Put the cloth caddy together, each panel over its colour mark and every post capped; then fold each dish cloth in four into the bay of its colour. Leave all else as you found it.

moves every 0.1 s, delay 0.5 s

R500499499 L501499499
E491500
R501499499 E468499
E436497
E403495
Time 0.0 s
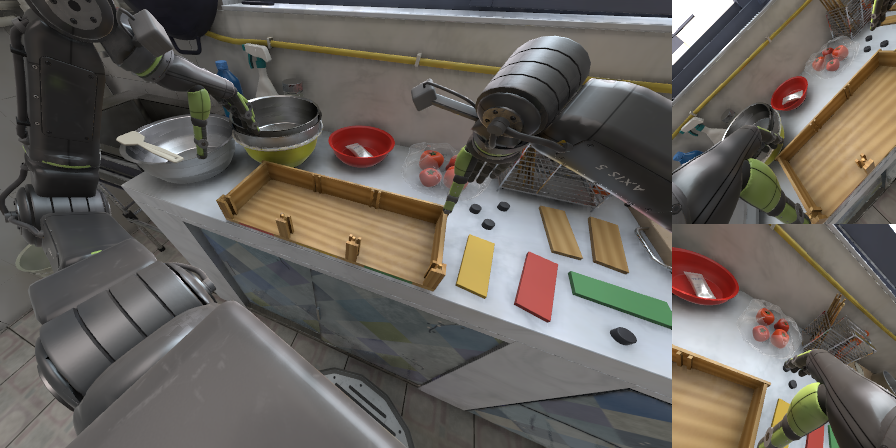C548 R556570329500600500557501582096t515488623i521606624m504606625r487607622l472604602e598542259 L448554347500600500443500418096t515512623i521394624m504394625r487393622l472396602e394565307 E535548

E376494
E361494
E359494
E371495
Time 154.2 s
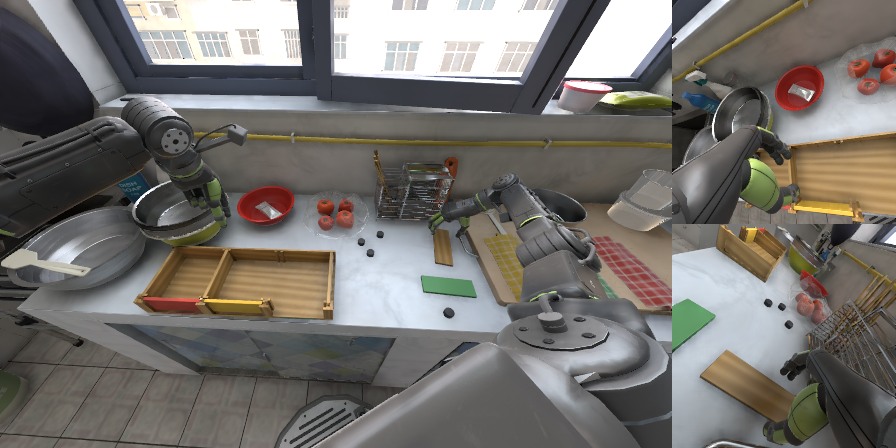C546 R594647379500600499403500523068t515505624i523588625m506588626r490540566l478539560e596585307 L435589337512595472537470412034t515478625i524429626m506429625r490460566l479461559e396544264 E475545

hold
R499500499t500501500
R500502499i500499500m500499499
R499505498m500499499
R499507498t500502500i500498500m501500500
R499508498501500500500t500501500i500499500m500499500
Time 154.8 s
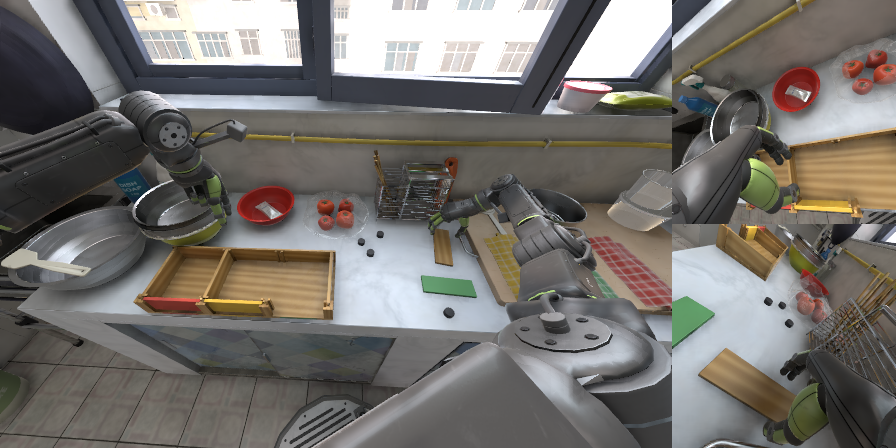C546 R593647379500600499403500523068t515505624i523588625m506588625r490540566l478539560e596585307 L435589338512595471536469412034t515478625i524429626m506429625r490460566l479461559e396543265 E475545

R498507499501500501500t500501500i500499500m500500501
R499505498t500507500i500496500m500496500r500500499l501500499
R498502498t500504500m500496500r500499500l501500500
Rt500509500i500495500m500496499r500500499l500500499
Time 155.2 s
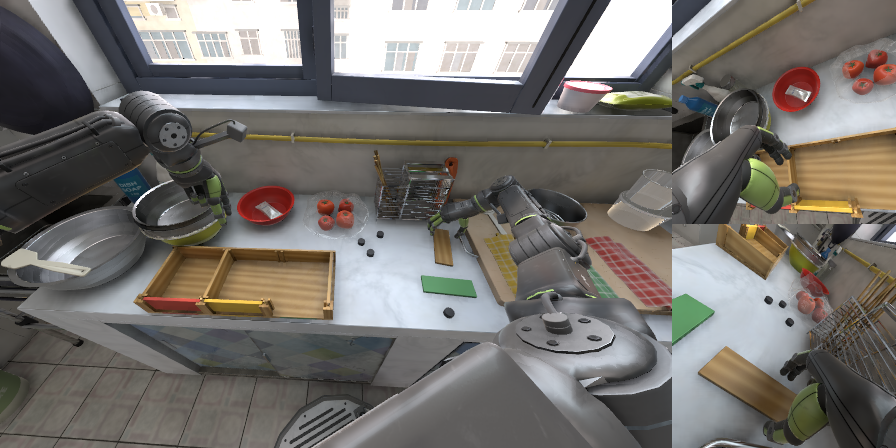C546 R593649379500600499403500523067t515506624i523587625m506587625r490540566l478539560e594586309 L435589338512595471536469412034t515478625i524429626m506429625r490460566l479461559e396543265 E475545

R499500498t499500500i500499500m500500501r500500501l500499500
Rm500499500
R499501498l500500501
Rm500499500
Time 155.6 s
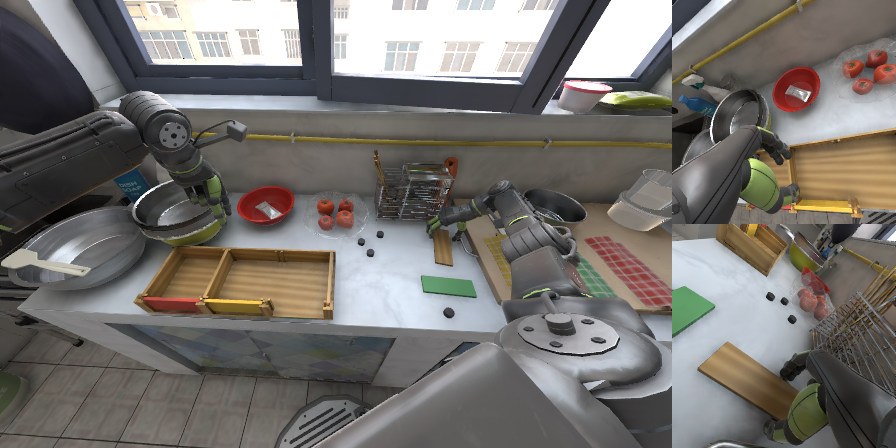C546 R593653379499600500403499523060t515510624i523584625m506585625r490540566l479539559e592586310 L435589338512595471536469412034t515478625i524429626m506429625r490460566l479461559e396543265 E475545

Rt499498500
Rr500500499
hold
Rt499504501i500495501m500495500
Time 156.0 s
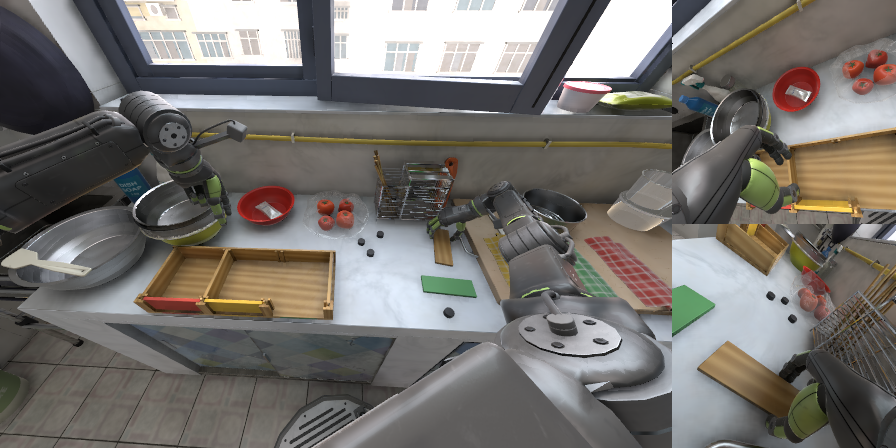C545 R593653380499600500403499523055t515512624i523582625m506583625r490540566l479539559e591586311 L435589338512595471536469412034t515478625i524429626m506429625r490460566l479461559e396543265 E475545

hold
Rt499505500i500499500m500495500
Rt499503499i500499499m500499499l500500499
Rt500507499i500497499m500497499r500500498l500500498
Rt500511499i500495500m500495499r500500497l501500497
